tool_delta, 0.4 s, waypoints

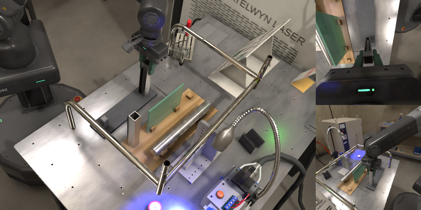R 26 744 694, -2 100 1, -75 -2 66, 26. Camera 888, 7 80 59, 100 -8 0

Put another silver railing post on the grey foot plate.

R498500500500498500525
